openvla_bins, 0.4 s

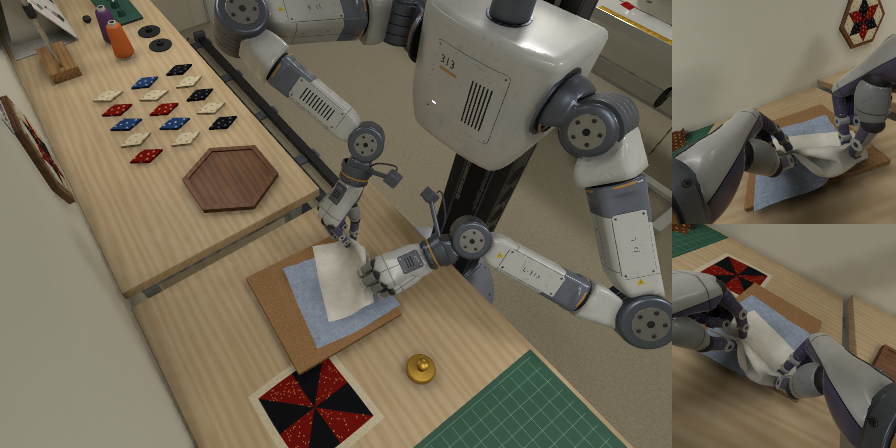R 27 35 967, 23 69 69, -82 52 -25, 0, tips 15 37 125, 17 53 126, 6 45 63, -10 43 56, -22 42 51. L 59 106 907, -51 38 77, 76 -22 61, 0, tips 17 -33 126, 21 -51 122, 6 -44 74, -10 -40 66, -21 -39 60. Base. Camera 859, 0 -58 -81

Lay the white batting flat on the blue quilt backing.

131 132 140 129 131 133 0 128 128 128 128 128 128 128 128 128 128 128 128 128 128 128 129 129 129 130 130 127 0 128 128 128 128 128 128 128 128 128 128 128 128 128 128 128 128 128 128
